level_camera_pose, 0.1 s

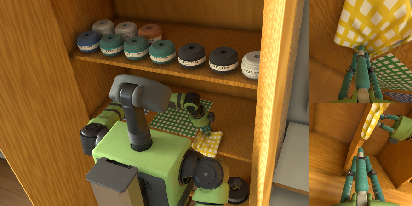R 141 1078 930, 33 0 94, -82 -50 28, 23. L 108 1056 1121, 27 94 21, -75 34 -57, 18. Camera 1073, -8 61 79, 99 13 0
R535770482533500594418450528023 L527764530527594521425534443018

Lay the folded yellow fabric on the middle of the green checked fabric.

R533770484534499594425440527063
